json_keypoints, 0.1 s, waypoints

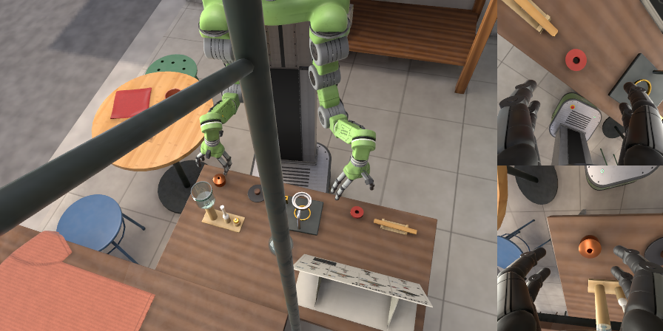R 366 -247 844, 13 -13 -98, 17 98 -11, 102, tips 18 -59 147, 18 59 147, -18 59 147, -18 -58 147. L 424 326 847, 21 -7 -98, 48 -86 16, 126, tips 18 74 147, 18 -74 147, -18 -74 147, -18 74 147. Base. Camera 1247 256 2273, -52 -21 -83, -18 98 -13
{"right": {"points": [351.1, -231.7, 961.6, 356.0, -307.0, 850.2, 376.6, -187.5, 837.1], "thumb": [18.4, -59.3, 146.5], "index": [18.4, 58.7, 146.7], "middle": [-18.4, 58.7, 146.7], "ring": [-18.4, -58.2, 146.7]}, "left": {"points": [398.2, 334.2, 963.6, 458.7, 263.4, 858.5, 388.4, 389.3, 834.7], "thumb": [18.4, 74.0, 146.6], "index": [18.4, -74.1, 146.5], "middle": [-18.4, -74.1, 146.5], "ring": [-18.4, 74.1, 146.5]}, "base": [0.0, 0.0, 0.000]}

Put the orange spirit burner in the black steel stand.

{"right": {"points": [340.2, -204.5, 960.3, 351.1, -281.3, 855.6, 386.7, -187.4, 839.8], "thumb": [18.4, -51.7, 146.7], "index": [18.4, 44.2, 146.8], "middle": [-18.4, 44.2, 146.8], "ring": [-18.4, -43.9, 146.8]}, "left": {"points": [398.3, 334.0, 963.5, 458.8, 263.2, 858.3, 388.5, 389.1, 834.7]}, "base": [-0.2, 0.2, 0.000]}
